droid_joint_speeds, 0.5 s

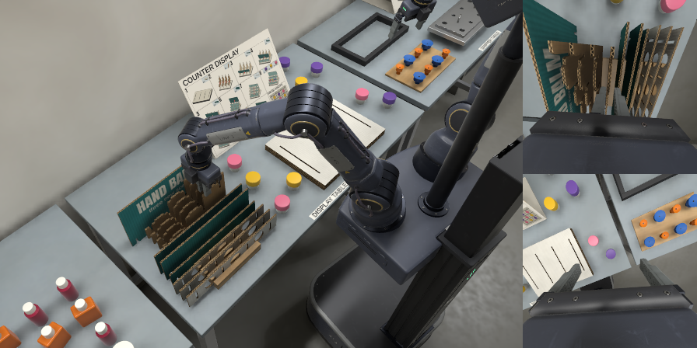R joints -2 4 -7 95 -21 69 6, 435 -335 329, 20 -3 -98, -15 -99 0, 110. L joints 32 21 -9 87 -14 60 -115, 386 523 180, 0 0 -100, -99 -17 0, 14. Torso joints 582. Base. Camera -310 854 1183, 50 -38 -78, -61 -79 0

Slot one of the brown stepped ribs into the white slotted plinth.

[0.00, 0.00, 0.00, 0.00, 0.00, 0.00, 0.00, 0.00, 0.06, 0.17, -0.01, 0.06, 0.01, -0.23, -0.01, 1.00, 0.000, 0.000, 0.000, 0.000]
